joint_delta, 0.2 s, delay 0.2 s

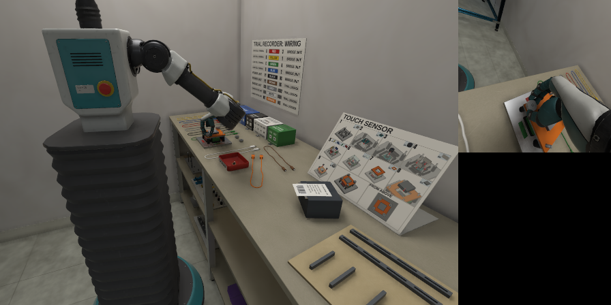R joints -3 50 104 75 -69 -44, 399 -367 77, 0 0 -100, 63 78 0, 18, tips 15 30 124, 24 63 126, 6 62 125, -10 40 63, -21 39 57. Torso joints 458. Base. Camera -892 -301 534, 90 -13 -41, -15 -99 -1

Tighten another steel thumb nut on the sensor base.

R399449610156600991485t502510497i499494498m500496498r500500495l500501496 B500500500
